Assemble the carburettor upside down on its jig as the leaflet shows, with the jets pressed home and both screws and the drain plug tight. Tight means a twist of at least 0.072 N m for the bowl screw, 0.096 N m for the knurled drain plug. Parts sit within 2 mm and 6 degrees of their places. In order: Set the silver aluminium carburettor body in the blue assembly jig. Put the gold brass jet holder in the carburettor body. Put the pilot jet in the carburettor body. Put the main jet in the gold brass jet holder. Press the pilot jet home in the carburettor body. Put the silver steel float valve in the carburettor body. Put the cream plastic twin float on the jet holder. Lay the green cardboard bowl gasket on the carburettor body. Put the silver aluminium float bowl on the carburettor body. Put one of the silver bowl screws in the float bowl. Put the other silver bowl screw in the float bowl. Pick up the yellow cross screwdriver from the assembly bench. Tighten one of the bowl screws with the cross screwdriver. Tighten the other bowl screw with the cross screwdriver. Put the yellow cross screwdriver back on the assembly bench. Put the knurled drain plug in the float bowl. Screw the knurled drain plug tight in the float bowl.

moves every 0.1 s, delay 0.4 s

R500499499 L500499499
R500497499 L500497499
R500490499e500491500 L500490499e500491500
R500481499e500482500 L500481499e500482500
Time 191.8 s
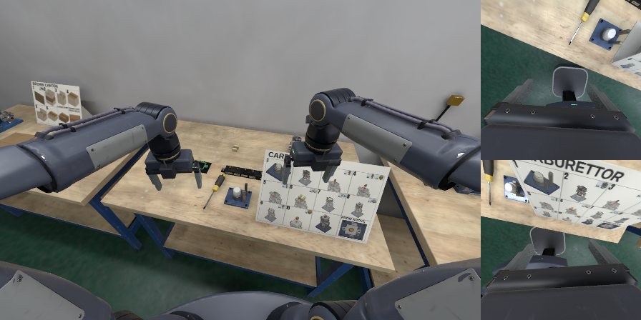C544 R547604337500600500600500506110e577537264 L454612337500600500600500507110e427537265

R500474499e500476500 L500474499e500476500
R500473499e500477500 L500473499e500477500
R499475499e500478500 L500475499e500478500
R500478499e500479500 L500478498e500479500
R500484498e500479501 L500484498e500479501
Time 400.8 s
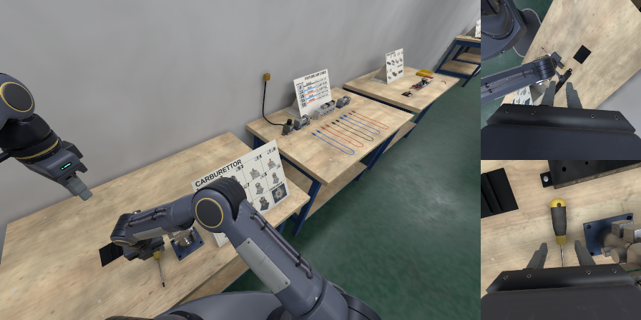C544 R421680314495599509587500549054e491582303 L409588313500600500408500539021e420538236

R500514500
R500518501
R500517501
R500516501
R501516500
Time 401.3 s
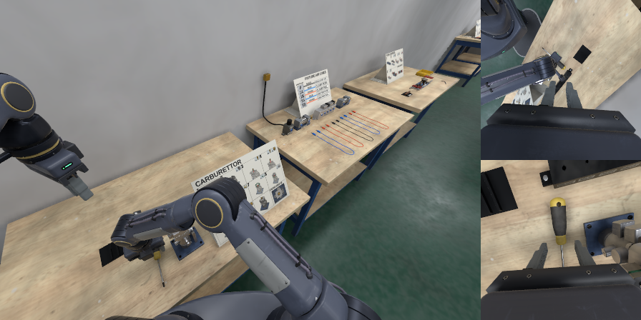C544 R421682314495599509587500549054e490582303 L409588313500600500408500539021e420538236

R501510500e499509504
hold
hold
hold
hold
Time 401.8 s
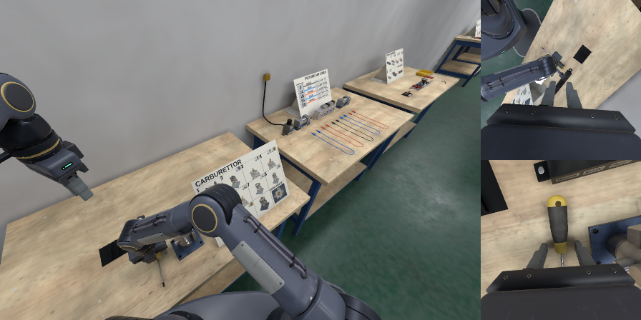C544 R420691314496599509587499549054e488588303 L409588313500600500408500539021e420538236

R501499499500500501460
R501499499500500501460
R501499500500500500460
hold
R501500499500500500460
R501499499500500500468
hold
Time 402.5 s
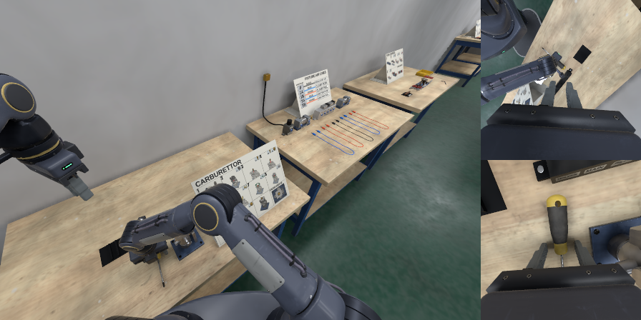C544 R420691314495599509587500549054e488589305 L409589313500600500408500539021e420538236

hold
hold
hold
hold
hold
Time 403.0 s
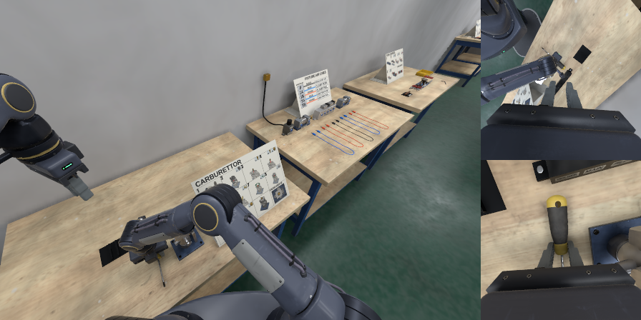C544 R420691315495600509587500549026e488589304 L409589313500600500408500539021e420538236

Re497497494
Re492492484
Re488489477
Re487490475
Re487492474
Re487494473
R501500499e487496474
Re488498474
Re489501474
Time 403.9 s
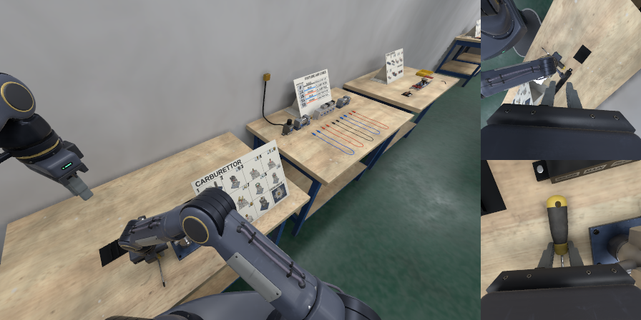C544 R420691315495600509587500549026e484585297 L409588313500600500408500539021e420538236

Re489503473
Re488504473
Re489506474
R501499499e490507475 L502499498500500501535
R501491499
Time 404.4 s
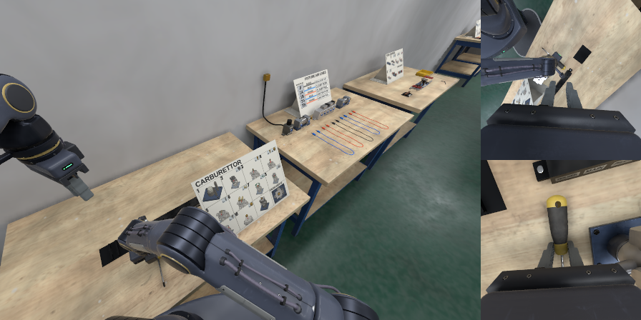C544 R420691315495600509587500549026e478583284 L409589313500600500408500539021e420538236

R500481499501500500500
R498470499502499501500e506484490 L501499499
R497464498503498502500
R495462498507496505500
R493463499511493508500
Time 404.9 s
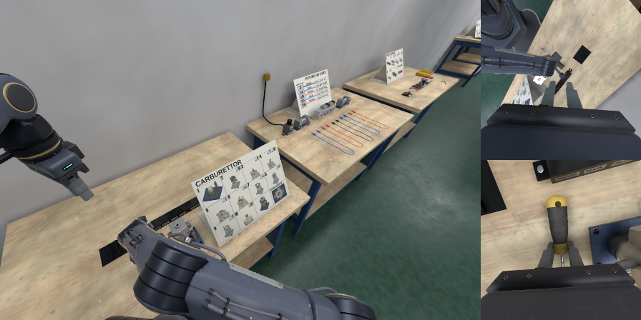C544 R420691315495600509587500549026e474585272 L410589313500600500408500539027e420538236

R492465499514491510500
R491465499514491510500
R491465499514491510500
R492466498514492510500
R493470499513493511500
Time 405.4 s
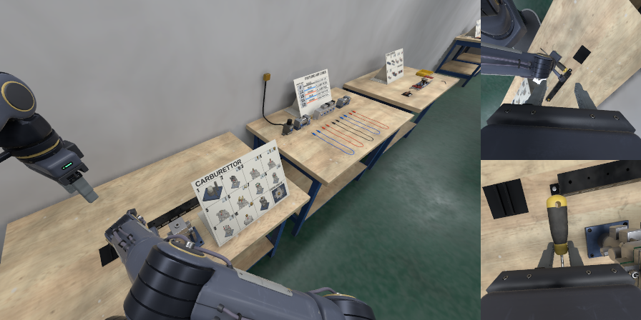C544 R418674314488598518584501554026e478573265 L410588313500600500408500539056e420538236

R494473499512493513500
R496478500511493514500
R497479500511493514500
R497480500511494515500
R497480500511494515500
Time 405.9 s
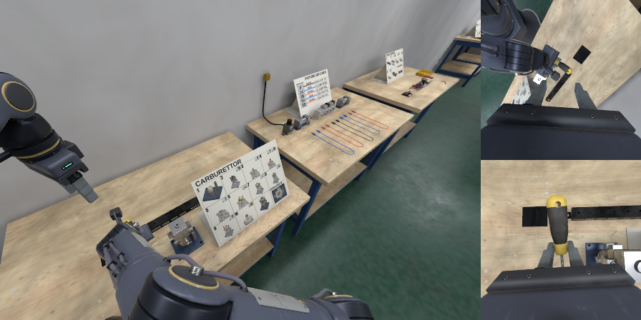C544 R413657314466587537575501567026e485562253 L409588313500600500408500539056e420538236

R497480499511494515500
R497479499511493515500
R498479499511493515500
R498479500511494515500
R498480499510494515500e501498510
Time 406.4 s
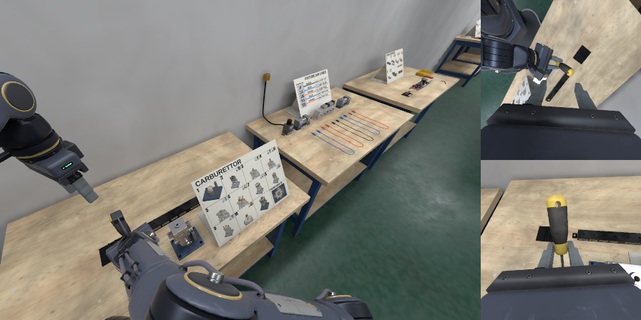C544 R411646315442567547566505575026e491556251 L409588313500600500408500539056e420538236

R498479498510494515500
R499478499511494515500
R499478498511493515500
R499478498511493515500
R499479498510494515500
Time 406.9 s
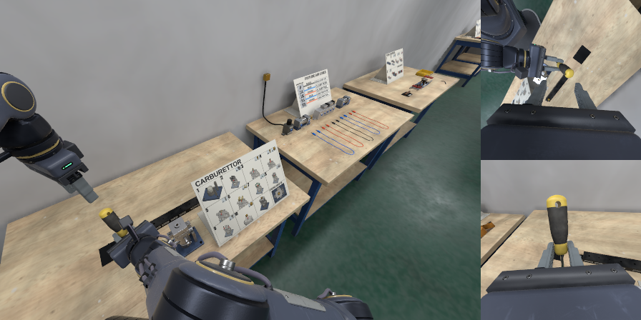C544 R409636314422539549555506583026e494553253 L409588313500600500408500539056e420538236

R500482498509495513500
R501485498507496510500
R501489498505497507500
R501493499503498504500
R500496499502499502500
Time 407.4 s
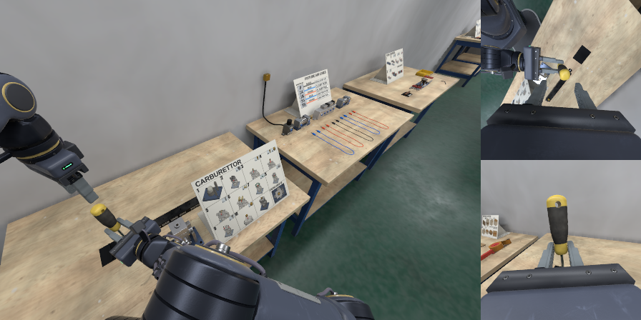C544 R408625314410508544544502590026e491555257 L409588313500600500408500539056e420538236

hold
R501499499
hold
hold
hold
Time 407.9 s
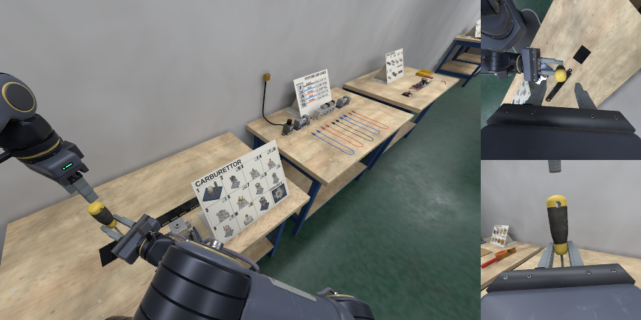C544 R408621313408495539539500592026e489558259 L409588313500600500408500539056e420538236

hold
L501507499
L502516499
L502525498
L501530498
L501532498
L501532499
L502527499
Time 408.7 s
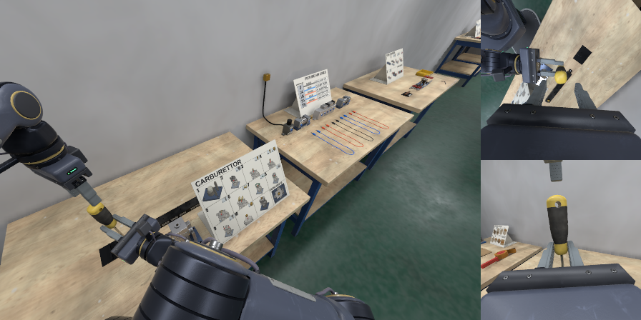C544 R407621313408495539539500592026e489558259 L410593313500600500408500539056e420538236

L502521498
L501514498
L501508499
hold
hold
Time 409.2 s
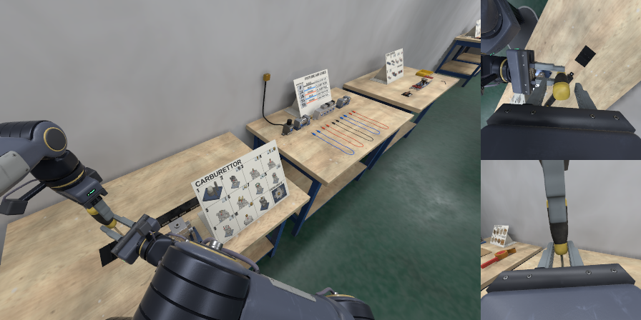C544 R407621313408495539539500592026e489558259 L410609312500600500408500539056e420538236

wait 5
L500500499500500500484
hold
L500499499
hold
L501499499
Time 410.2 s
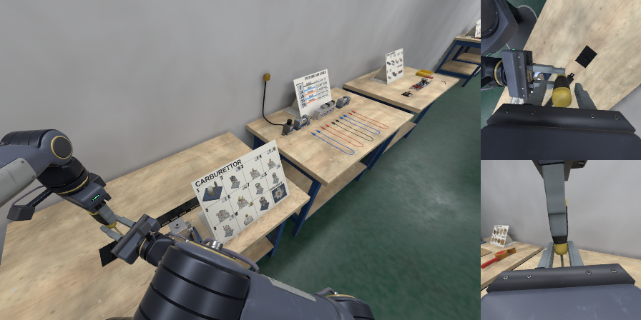C544 R407621313408495539539500592026e489558259 L410612312500600500408500539056e420538236

hold
hold
L501499499500500500460
hold
hold
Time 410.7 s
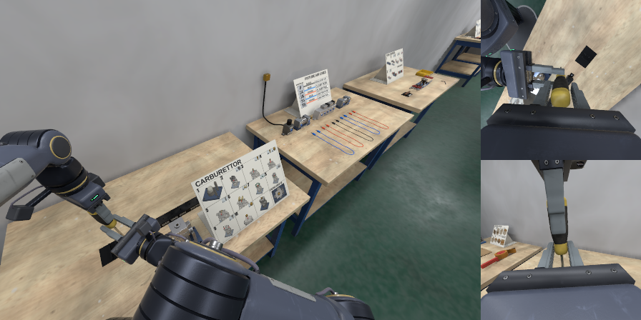C544 R407621313408495539539500592026e489558259 L409612312500600500408500539040e420538237

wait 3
R502499499500500501528
hold
hold
R501499499500500500500
hold
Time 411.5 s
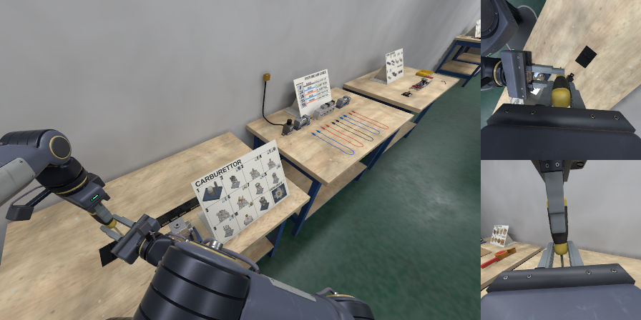C544 R407621313408495539539500592026e489558259 L409612312500600500408500539029e420538237

hold
hold
hold
hold
hold
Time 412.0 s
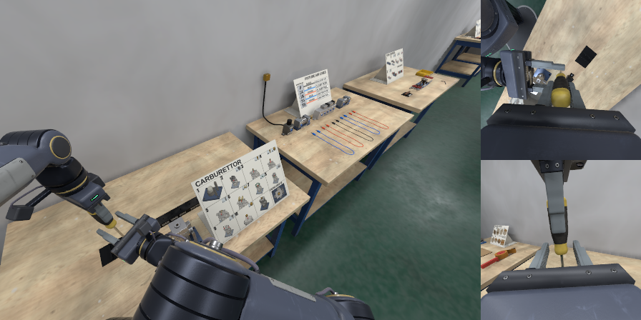C544 R407621313408495539539500592054e489558259 L409612312500600500408500539029e420538237

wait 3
R502500500e502499507
Re508495521
Re512493532
Re515494536
Re514497536
Re515499537
Re515501536
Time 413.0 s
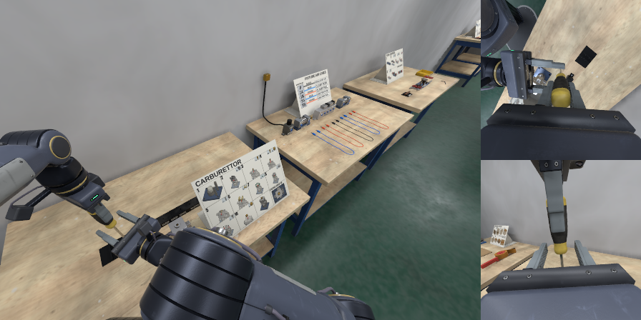C544 R408621313408495539539500592054e491557263 L409612312500600500408500539029e420538237

R504499497e514502530
R512499494
R523499491
R534498491499500498500
R541496495497502495500
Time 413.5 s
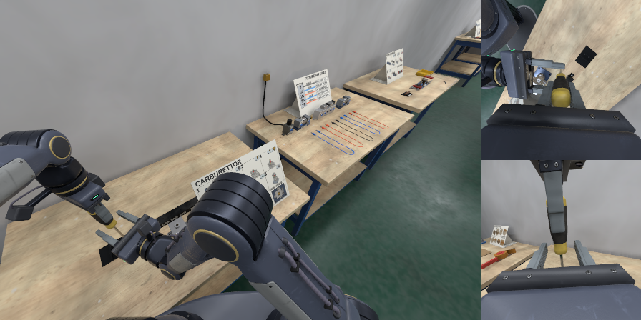C544 R408621313408495540540500592054e498555281 L409612312500600500408500539029e420538236

R544492502495503492500
R545490507494504490500
R544489510494504489500
R543489510494504489500
R544489511493505489500
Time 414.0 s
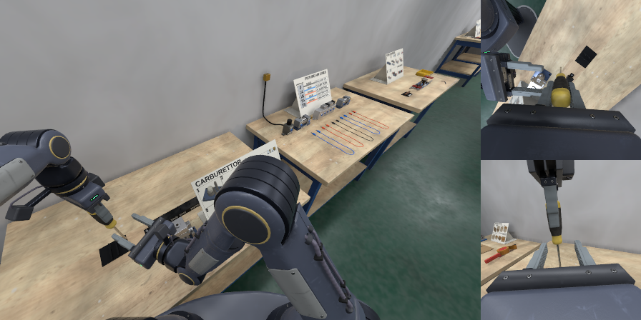C544 R422620310409500541541500591054e507550284 L409612312500600500408500539029e420538236

R544491511493505489500 L504499500
R545494512493505489500 L512500502
R545497513493504489500 L522500505
R545499513493504489500 L531499508
R544499514494504489500 L536499510
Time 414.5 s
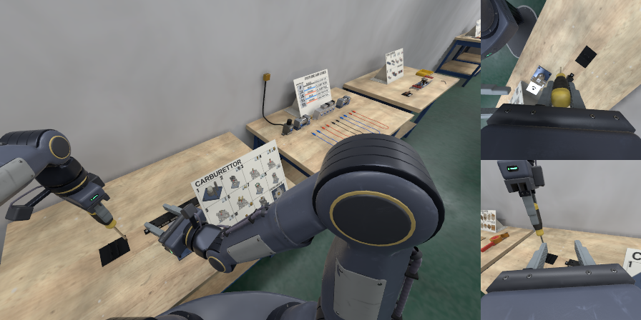C544 R444615316414522546548502588054e533537278 L409612312500600500408500539029e420538237

R545498514494505488500 L538499510
R544498513493505488500 L537499510
R544498513493504489500 L537499510
R542499513494504489500 L533502510
R535500512495504491500 L524508507
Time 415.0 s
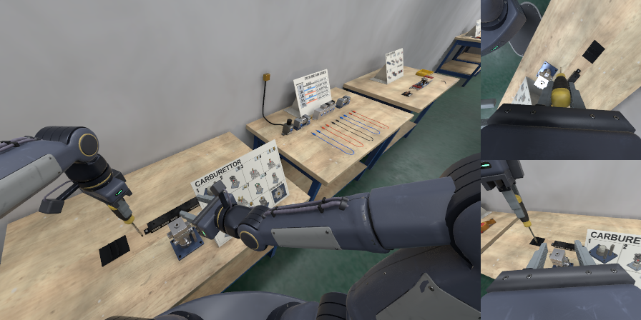C544 R467614323424544548555502584054e559534269 L422612316499600499408500539029e420538239

R525499507496503493500 L513512503
R517499505497502496500 L505511500
R511499502 L501506499
R505500501499500499500
R501499499500500499500 L500500499
